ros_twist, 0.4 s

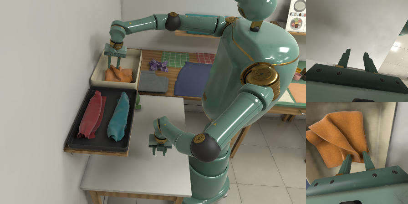R 648 -129 373, 17 7 -98, 97 16 18, 34. L 368 235 113, 0 0 -100, -100 0 0, 41. Base. Camera 423 851 1028, -1 -74 -68, -100 -4 5

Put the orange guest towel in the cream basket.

right_twist: {linear: {x: -0.006, y: -0.002, z: -0.002}, angular: {x: 0.00, y: 0.00, z: 0.00}}
right_gripper: {position: 0.027}
left_twist: {linear: {x: 0.000, y: 0.000, z: 0.000}, angular: {x: 0.00, y: 0.00, z: 0.00}}
left_gripper: {position: 0.041}
cmd_vel: {linear: {x: 0.000, y: 0.000}, angular: {z: 0.000}}
